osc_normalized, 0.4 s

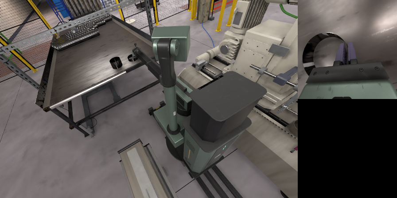R 1016 -21 741, 71 -17 -68, -23 -97 0, 9. Base. Camera -370 354 1525, 64 -16 -75, -45 -87 -19

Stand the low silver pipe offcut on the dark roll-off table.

[0.000, 0.000, 0.000, 0.000, 0.000, 0.000, 0.24, 0.000, 0.000, 0.000]
